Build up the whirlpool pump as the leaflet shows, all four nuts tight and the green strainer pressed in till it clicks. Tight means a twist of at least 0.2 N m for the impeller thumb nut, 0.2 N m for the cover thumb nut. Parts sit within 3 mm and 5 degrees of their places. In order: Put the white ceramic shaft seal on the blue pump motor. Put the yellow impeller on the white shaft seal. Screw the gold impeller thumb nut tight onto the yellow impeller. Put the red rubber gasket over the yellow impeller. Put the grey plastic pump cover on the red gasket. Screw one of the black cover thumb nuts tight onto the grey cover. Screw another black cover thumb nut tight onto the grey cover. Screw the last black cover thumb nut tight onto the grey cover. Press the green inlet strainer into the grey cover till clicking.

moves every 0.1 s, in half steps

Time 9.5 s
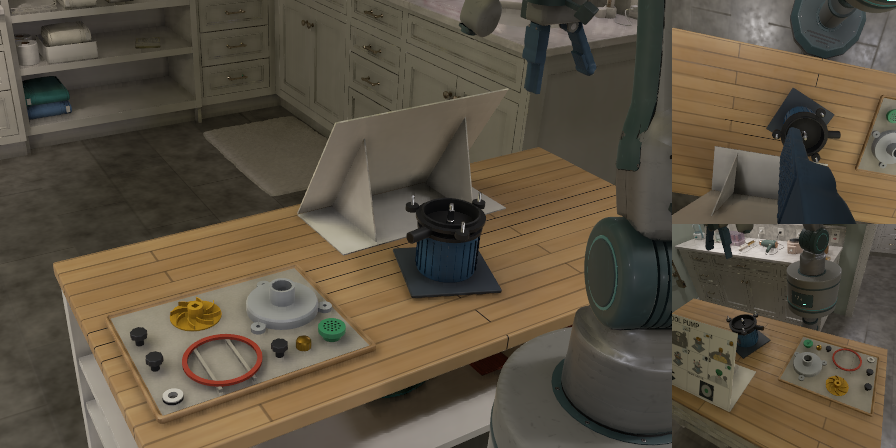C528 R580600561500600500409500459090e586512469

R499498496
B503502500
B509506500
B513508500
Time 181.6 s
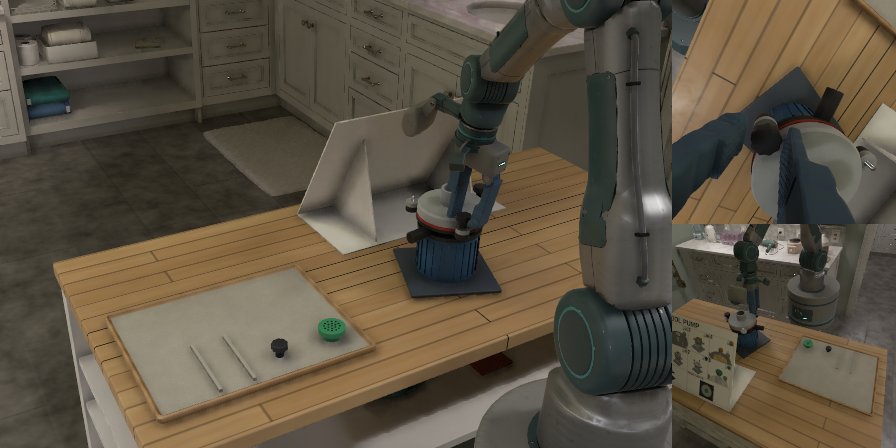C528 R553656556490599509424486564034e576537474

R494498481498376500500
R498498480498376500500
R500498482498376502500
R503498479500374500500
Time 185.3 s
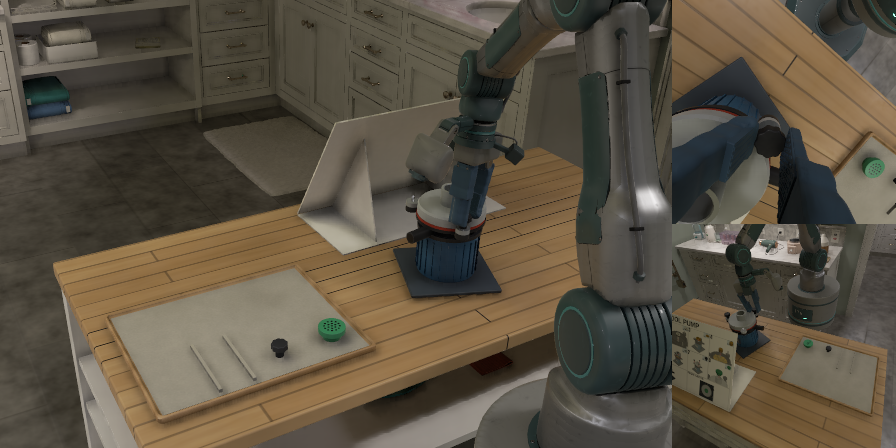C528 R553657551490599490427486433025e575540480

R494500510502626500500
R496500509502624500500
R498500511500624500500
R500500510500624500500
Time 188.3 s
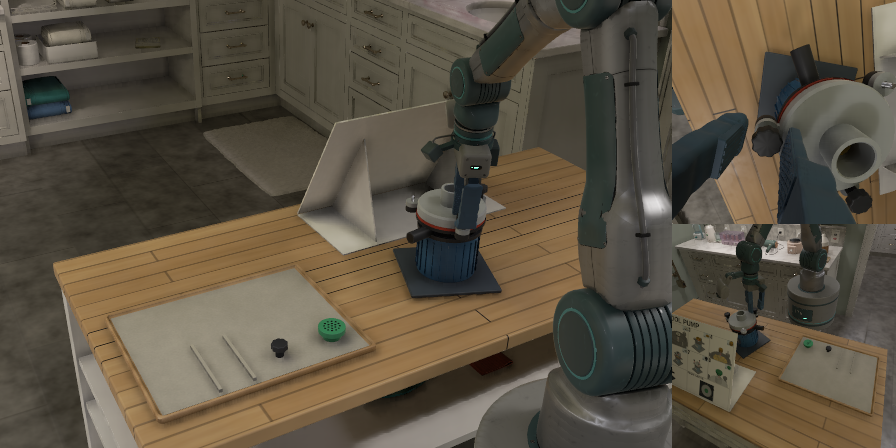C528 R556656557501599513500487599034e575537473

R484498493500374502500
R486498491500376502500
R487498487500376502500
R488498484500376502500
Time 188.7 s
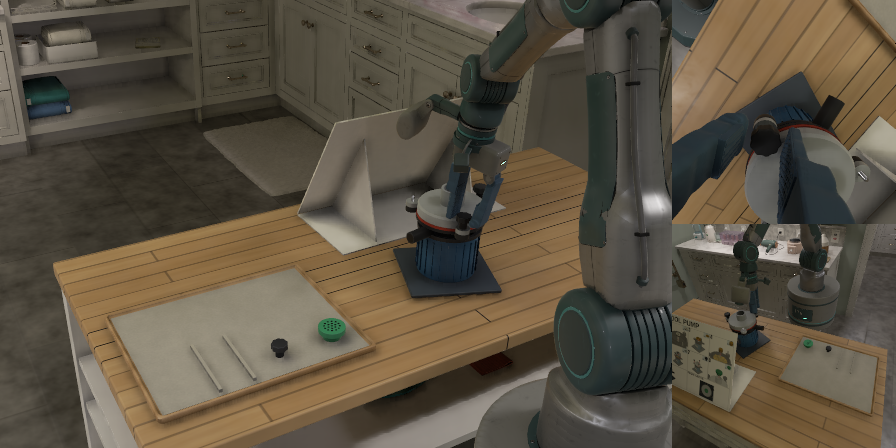C528 R552656556489599508418486555034e576537474

R494498481500374500500
R498498482500374500500
R501498479498374500500
R506500480498376500500
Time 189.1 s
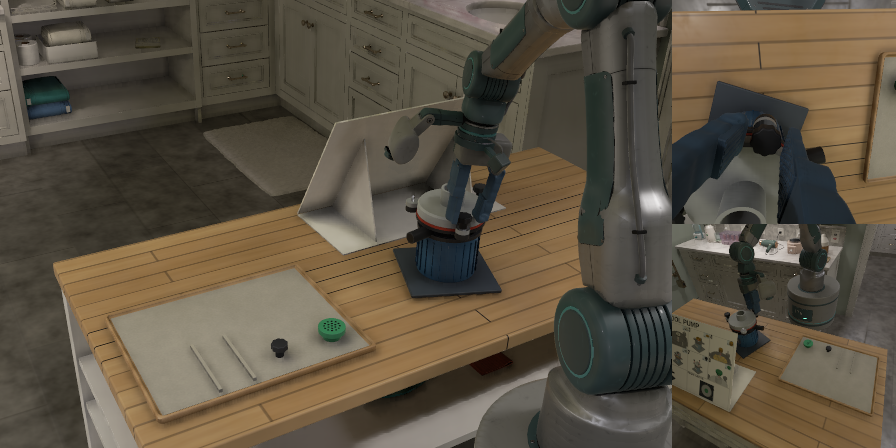C528 R552656552487599496405486472034e576538477

R508498482498376500500
R511498483500376500500
R511498487500376500500
R516500490500376500500
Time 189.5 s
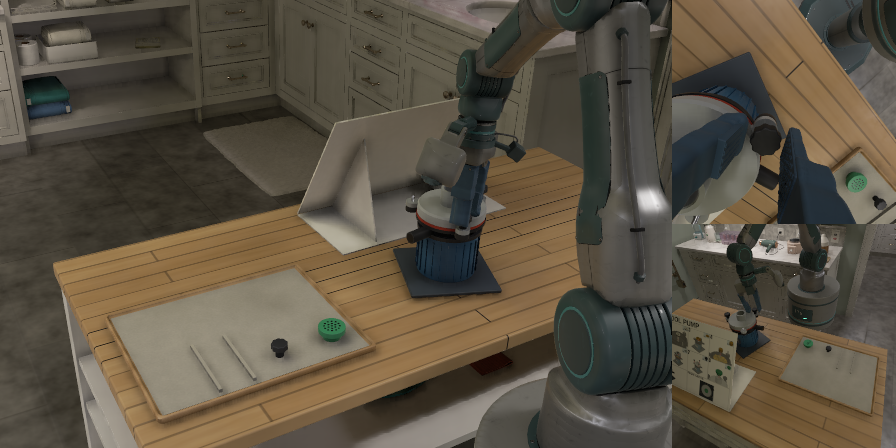C528 R554656550494599488459487410034e575539479

R517498494500376498500
R518498496500376498500
R516498500500376498500
R515500505500376498500
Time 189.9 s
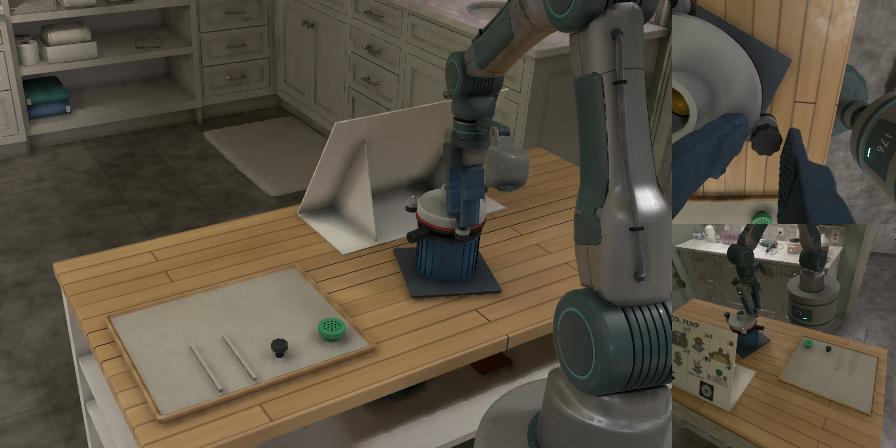C528 R558656549506599487543486411034e573540480

R514500509500376500500
R513500511500376500500
R511498512500376500500
R507498513502382500500
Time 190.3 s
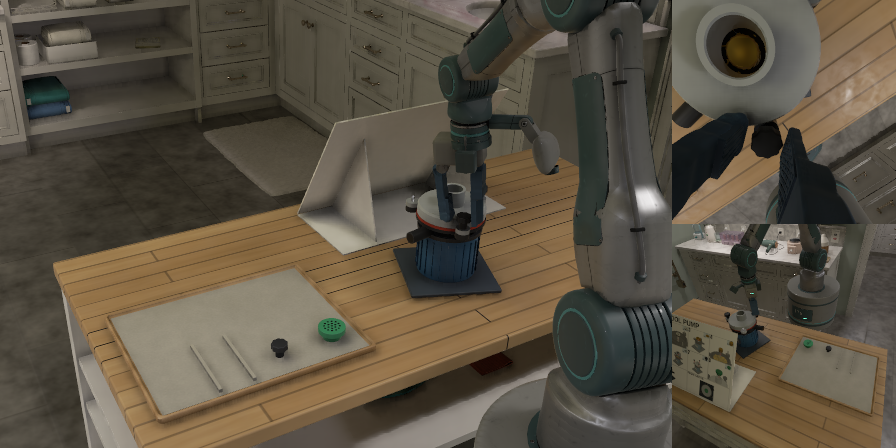C528 R560657552513599495596486475034e573540479

R502498508502424500500
R497500503502468500477
hold
R495500497
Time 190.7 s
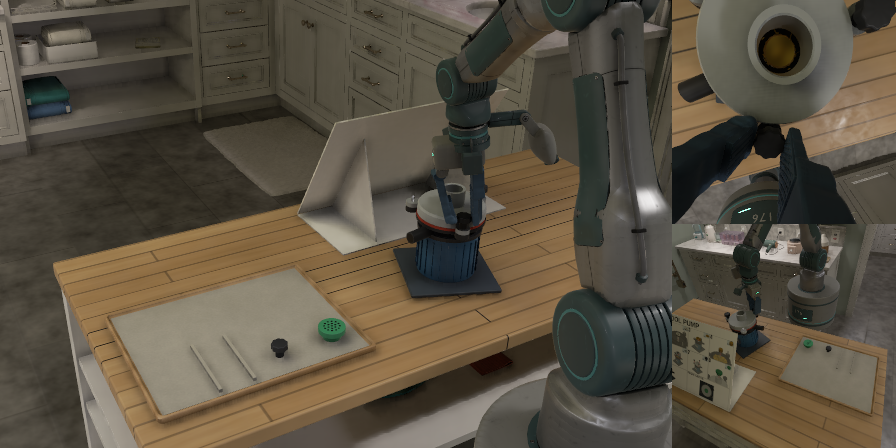C528 R559657553514599499599486498025e572539478

hold
hold
hold
R498498490500550500500
R496496484500600500500
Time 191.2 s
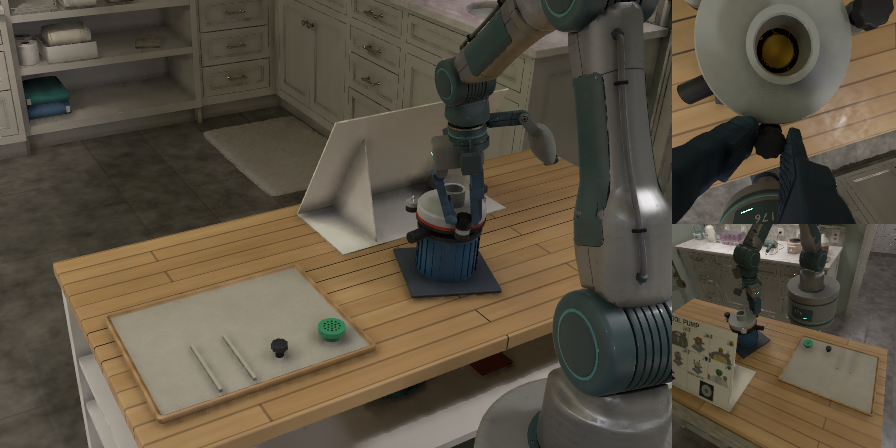C528 R559657553514599498598486488025e572539479

R492496483500628500500
R491496486500630500500
R487496489500628500500
R486496491500628500500
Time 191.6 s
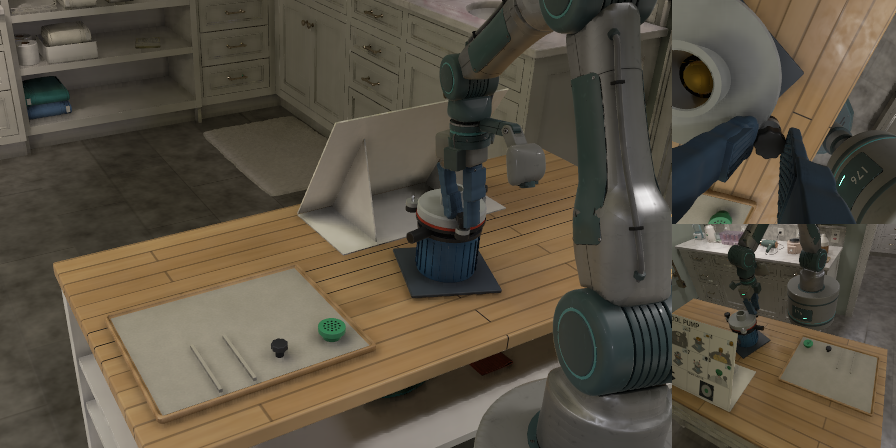C528 R558657550507599488552486416025e573540481

R484496493500628500500
R485496497500630500500
R484496502500628500500
R486496503500628500500
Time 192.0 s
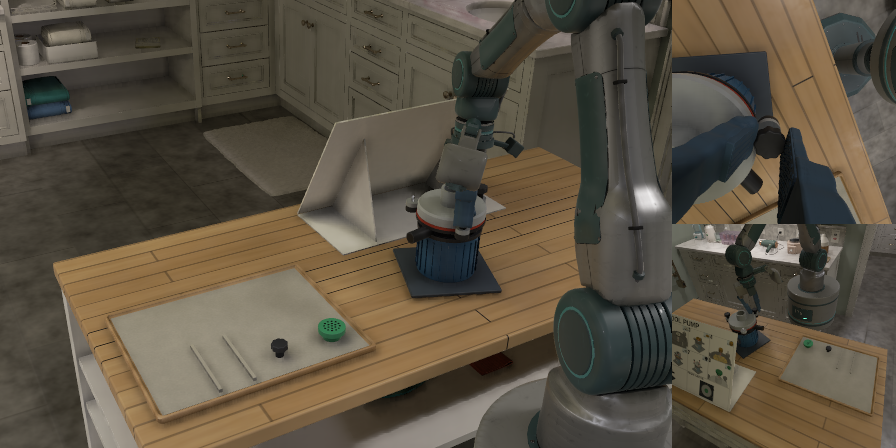C528 R555657550496599487467486407025e575540481

R487496507500628500500
R490496508502628500500
R492496510502628500500
R494496512502630500500
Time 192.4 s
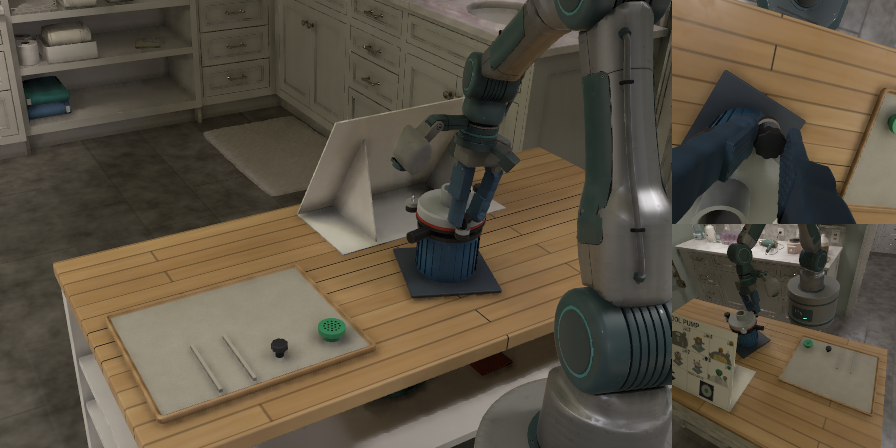C528 R553657552487599495407486467025e576539478

R499496513500630500500
R503496512500630500500
R507498511500630500500
R508498508502628500500
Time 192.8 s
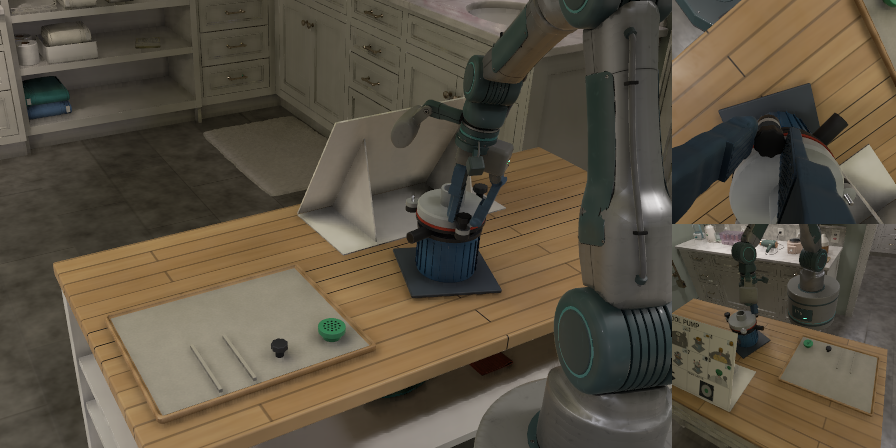C528 R553657555489599506415487551025e576537475

R510498506502626502500
R511498504502626502500
R513498501502626500500
R514498499500626500500
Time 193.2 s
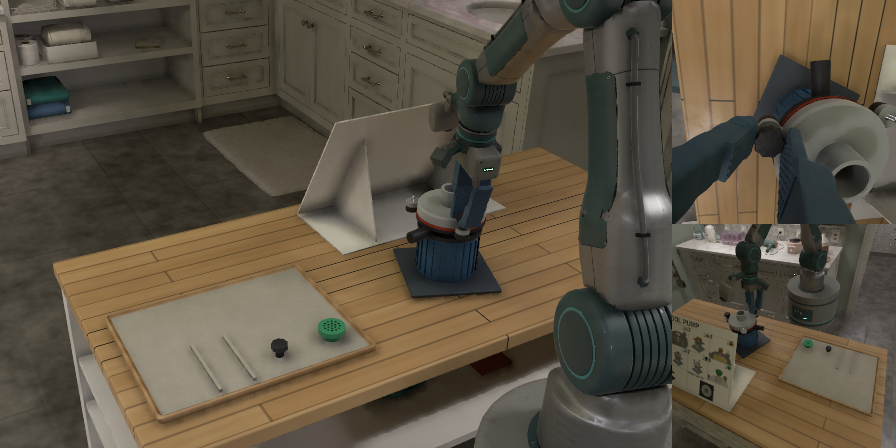C528 R555657557498599513482487598025e575537473

R515500495502628500500
R515500493500630500500
R510500492502596498500
R505500495500550498500
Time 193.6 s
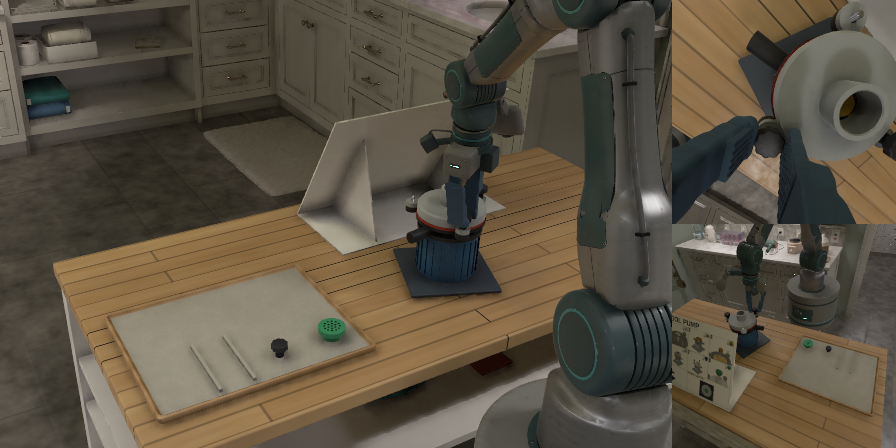C528 R558656556506599511554487583025e574537474

hold
hold
R502500500500502500515
R502500502500502500509
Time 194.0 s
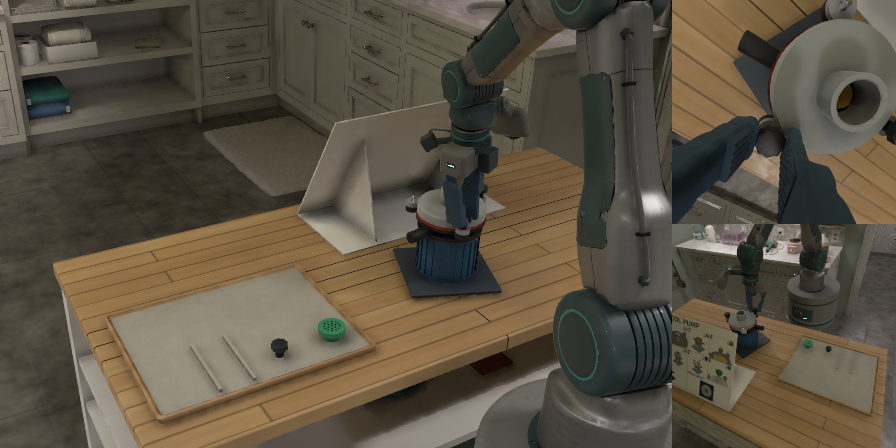C528 R558656556509599511562486577024e574537474

hold
hold
hold
hold
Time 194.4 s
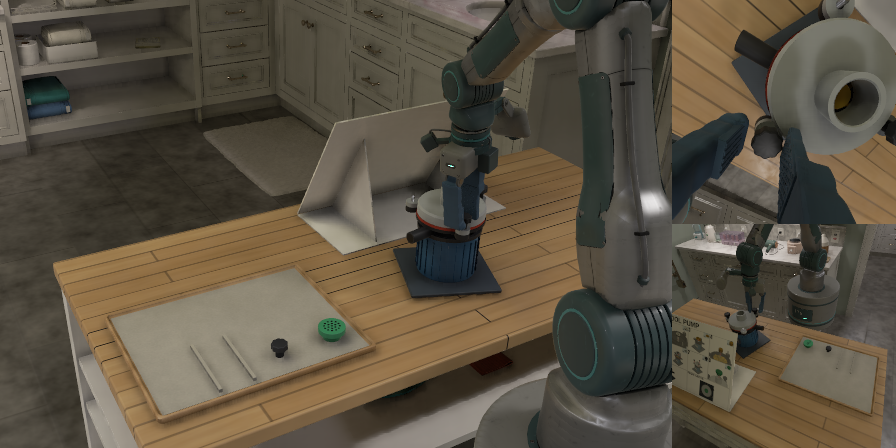C528 R558657557509599510563486576033e574538475

hold
hold
R499472496
R492446494500494500505
R471434480500474500500
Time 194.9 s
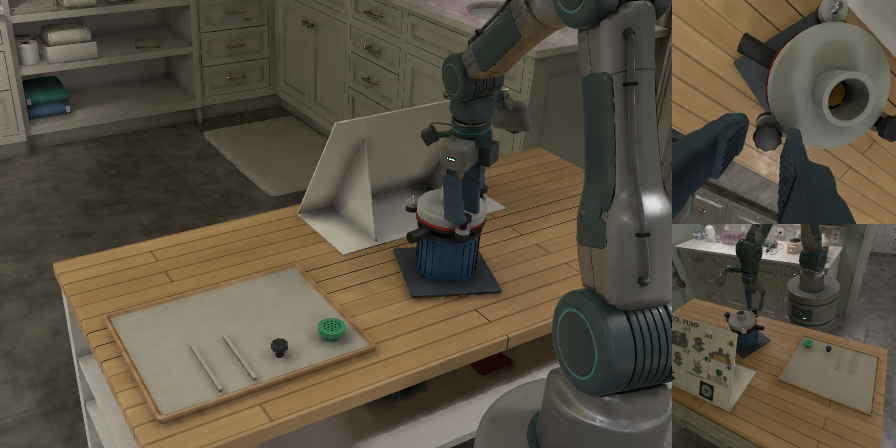C528 R558654556509599510563486577033e574536472

R447448465500452500500
R428468453500436500500
R423486448500428500500
R420500446500426500500
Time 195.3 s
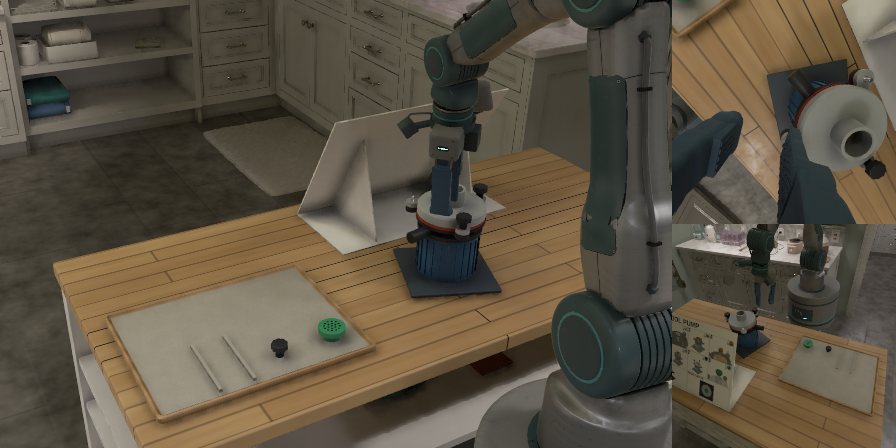C528 R545645548505599514527486595038e574534463

R422504446498426502500
R423508448498426502500
R425510447498426502500
R423514448498426502500
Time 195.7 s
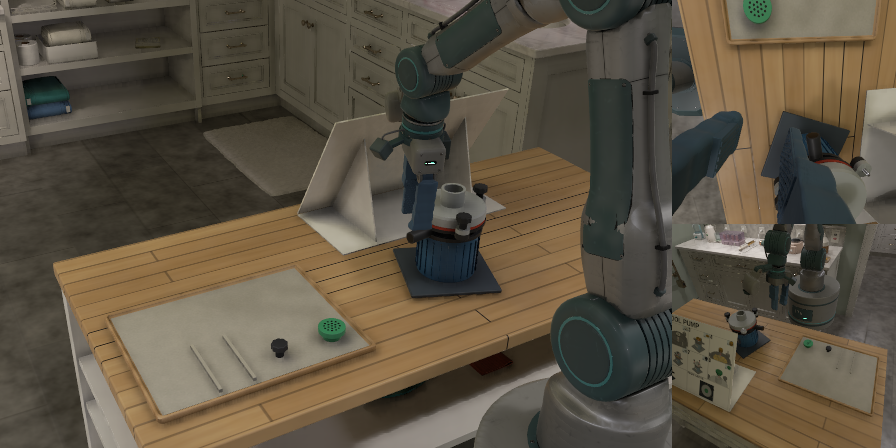C528 R530646538498599514476486596038e572533459

R423518448498428502500
R424522445498428502500
R425524447498426502500
R426526447498426502500
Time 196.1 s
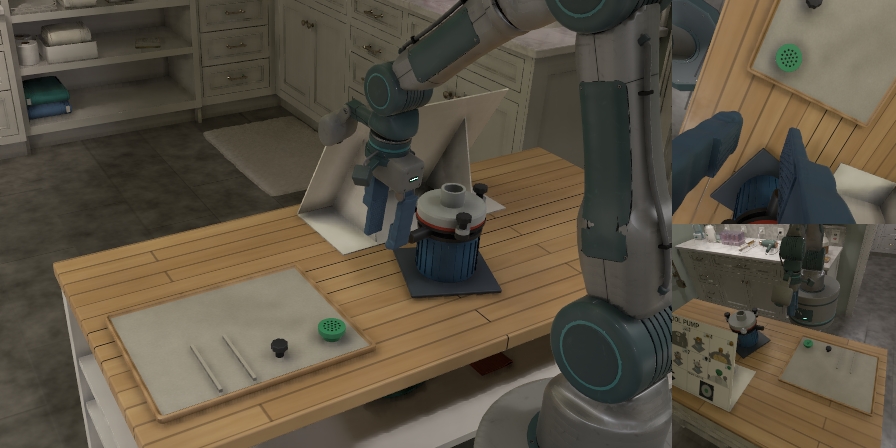C528 R514651528492599510432487573038e568533459

R425530449498426502500
R425532449498426502500
R425534449498426502500
R427536449498428502500
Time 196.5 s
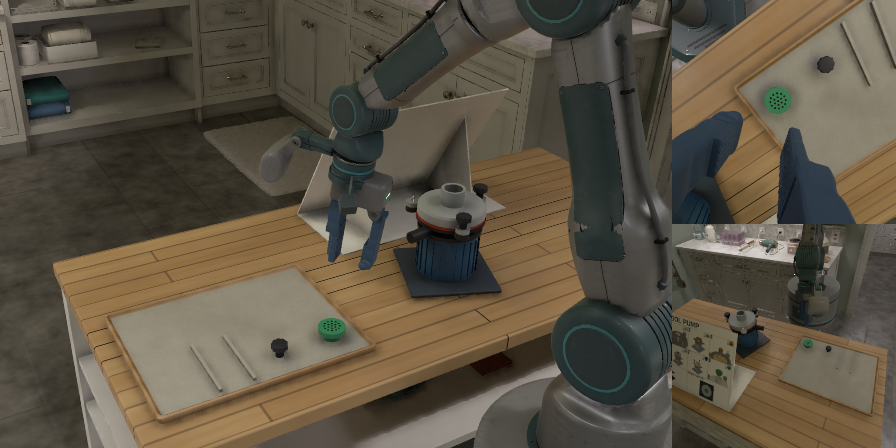C528 R499657518488599504405487530038e561536461

R427536449498428502500
R429538448498426502500
R431540448498426502500
R431544450498428502500
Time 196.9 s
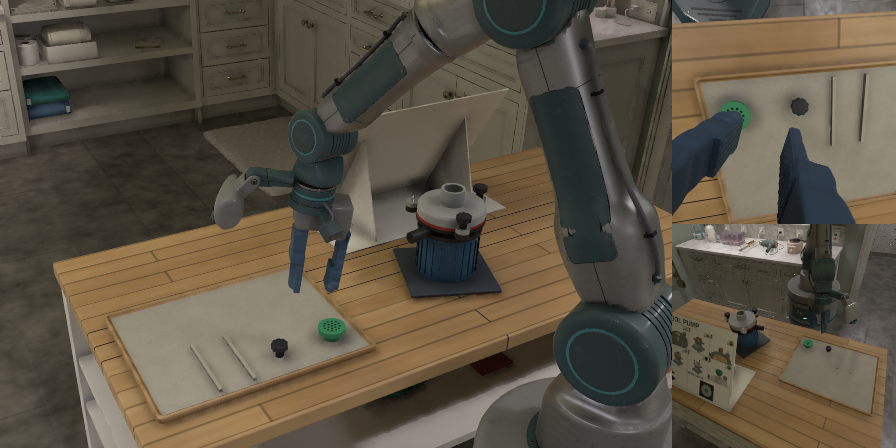C528 R484665508487599498403487480038e550540465

R435546455498432502500
R457554471498452500500
R480556484500476500500
R499538494500494502500
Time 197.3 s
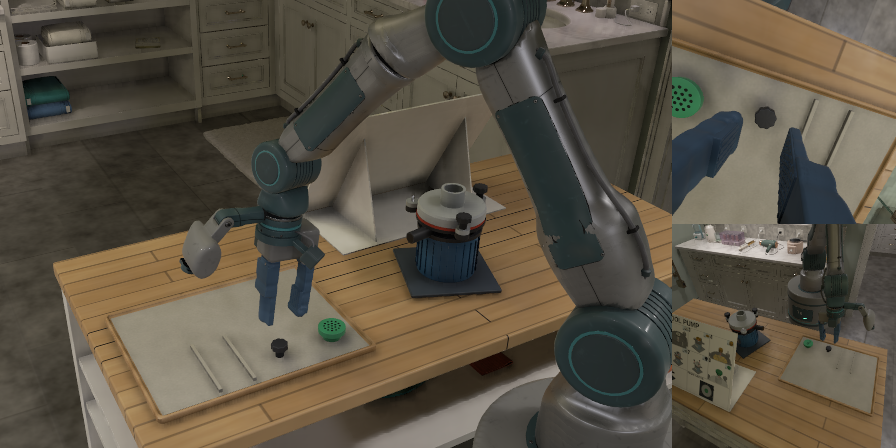C528 R474676502489599493416487448038e539546468

hold
R504498499498500502500
hold
R502498500500500500500
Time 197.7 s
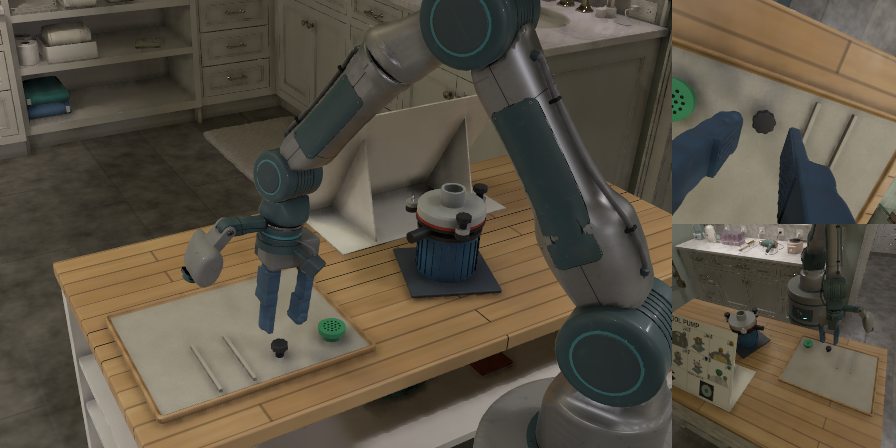C528 R475678502488599493416486447038e538546469

R502506500
R502522500
R504538501
R504544501
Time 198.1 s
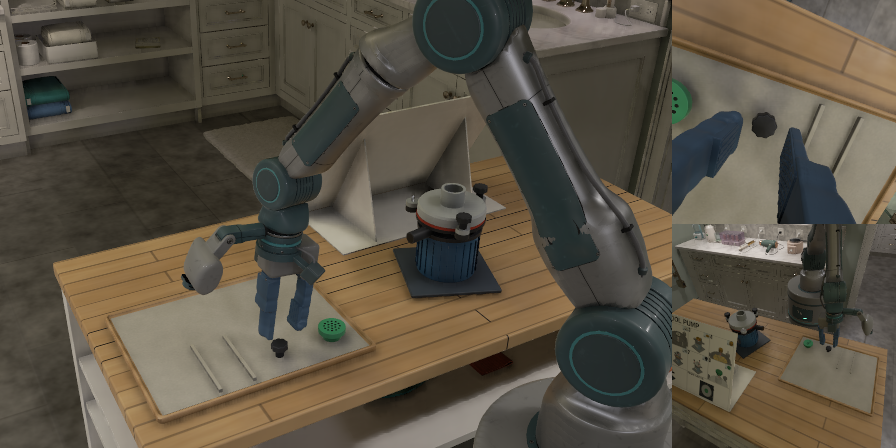C528 R475682502489599493416486447038e536548470

R504540499
R503532497
R503520497
hold
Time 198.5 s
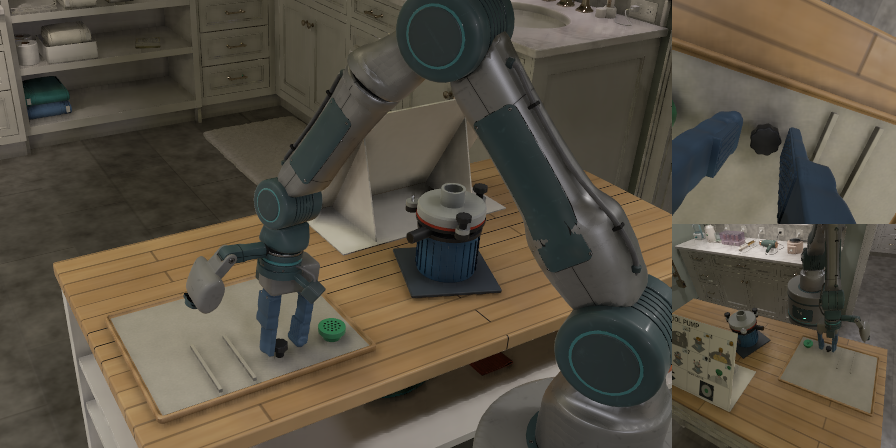C528 R475689502489599493416486447038e532551473

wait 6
R504496499
hold
hold
hold
R504500501
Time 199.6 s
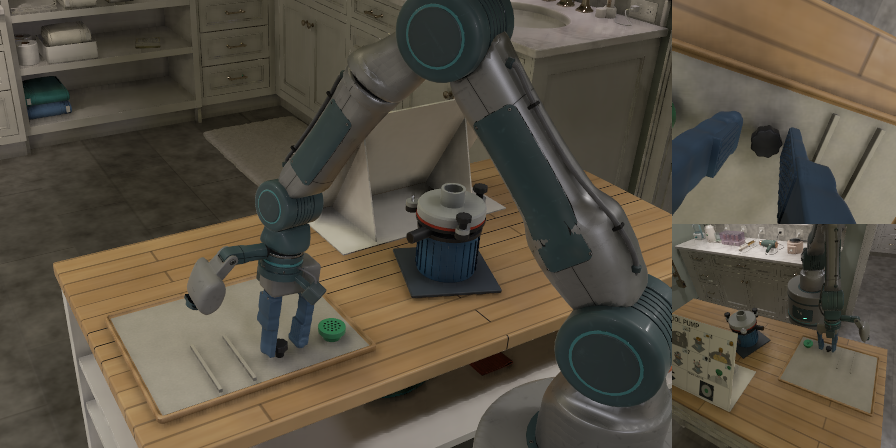C528 R475689502488599493416486447038e533551473

R507500503500500500473
hold
hold
hold
